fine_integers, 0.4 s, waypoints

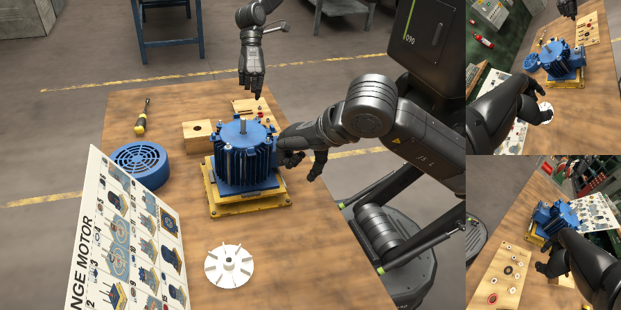R 465 -158 167, 0 0 -100, 18 98 0, 12, tips 15 28 124, 15 66 125, 6 44 74, -10 40 66, -21 39 59. L 494 282 242, 0 0 -100, -57 82 0, 22, tips 15 -21 124, 15 -72 125, 6 -44 74, -10 -40 66, -21 -39 59. Base. Camera 720 755 702, -15 -76 -64, -98 20 -1
46503,-15762,16697,2795,31285,34,1210,1483,2787,12405,1508,6639,12509,621,4354,7393,-984,4019,6588,-2144,3900,5938,49440,28189,24221,-9371,29960,-10,2207,1508,-2110,12446,1536,-7247,12520,637,-4386,7435,-966,-4011,6624,-2141,-3892,5941,0,0,0

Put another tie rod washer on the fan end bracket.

46838,-15507,2176,2794,31288,-23,1230,1496,2776,12405,1490,6664,12507,616,4352,7341,-989,4016,6598,-2086,3919,5867,49456,28245,24306,-9366,29954,-23,2194,1511,-2119,12447,1533,-7302,12523,634,-4395,7454,-972,-4044,6582,-2094,-3881,5945,2,-1,-2
